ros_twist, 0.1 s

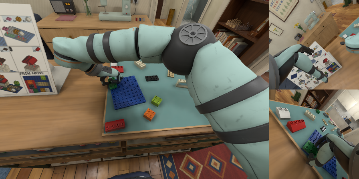R 558 28 17, 4 1 -100, 16 -99 -1, 13, tips 14 20 91, 14 56 92, 5 36 61. L 503 278 332, 0 0 -100, -100 0 0, 81, tips 13 10 103, 18 -89 104, 3 -90 105. Base. Head -9 32. Camera 252 -11 345, 62 -13 -77, -14 -99 5

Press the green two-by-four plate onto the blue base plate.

right_twist: {linear: {x: 0.000, y: 0.000, z: 0.000}, angular: {x: 0.00, y: 0.00, z: 0.00}}
right_gripper: {position: 0.013}
right_thumb: {thumb_x: 0.000, thumb_y: 0.000, thumb_z: 0.000}
right_index: {index_x: 0.000, index_y: 0.000, index_z: 0.000}
right_middle: {middle_x: 0.000, middle_y: 0.000, middle_z: 0.000}
left_twist: {linear: {x: 0.000, y: 0.000, z: 0.000}, angular: {x: 0.00, y: 0.00, z: 0.00}}
left_gripper: {position: 0.081}
left_thumb: {thumb_x: 0.000, thumb_y: 0.000, thumb_z: 0.000}
left_index: {index_x: 0.000, index_y: 0.000, index_z: 0.000}
left_middle: {middle_x: 0.000, middle_y: 0.000, middle_z: 0.000}
cmd_vel: {linear: {x: 0.000, y: 0.000}, angular: {z: 0.00}}
head: {pan: 0.00, tilt: 0.00}
